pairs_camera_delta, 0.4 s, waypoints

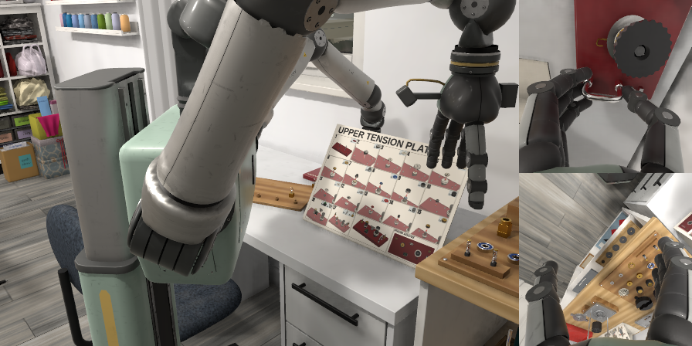R 289 4 673, 4 93 35, 11 -36 93, 126, tips 0 -75 145, 23 74 147, 0 74 147, -23 74 147. L 353 23 1540, -1 94 34, 72 -23 65, 45, tips 0 30 145, 23 -26 146, 0 -33 146, -23 -25 146. Base. Camera 629, -4 -93 -35

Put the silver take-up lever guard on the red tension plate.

R: position x=+0 y=+0 z=+1 | L: position x=-3 y=+0 z=+2 rotation rx=+0.0 ry=-0.2 rz=+0.3 grip=-15 thumb thumb_x=+0 thumb_y=-4 thumb_z=-1 index index_x=+0 index_y=+0 index_z=+0 middle middle_x=+0 middle_y=+8 middle_z=-1 ring ring_x=+0 ring_y=+0 ring_z=-1 | base forward=+0 left=+0 turn_left=+0.0
